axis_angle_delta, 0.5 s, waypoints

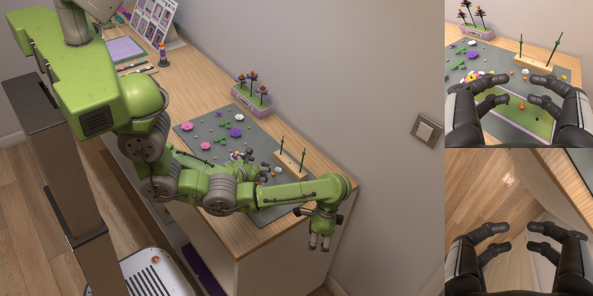R 460 -507 126, 0 1 -100, 72 70 0, 25, tips 19 -21 131, 18 20 131, -18 20 131, -18 -20 131. L 497 -163 145, 80 33 -49, 39 -92 0, 29, tips 18 23 131, 18 -22 130, -18 -22 130, -18 22 130. Base. Camera -178 -898 1180, 42 59 -69, 82 -57 0

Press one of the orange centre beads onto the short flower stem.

right position: -1.6 -4.6 -0.2; rotation: -0.83 -0.37 -0.42 0.4; thumb: 0.0 -0.1 0.0; index: 0.0 0.0 0.0; middle: 0.0 0.0 0.0; ring: 0.0 0.0 0.0
left position: 0.1 -1.2 -4.6; rotation: 0.57 -0.68 -0.46 1.8; gripper: 2.6; thumb: 0.0 -0.1 0.0; index: 0.0 0.1 0.0; middle: 0.0 0.1 0.0; ring: 0.0 0.0 0.0
base: 0.0 0.0 0.0
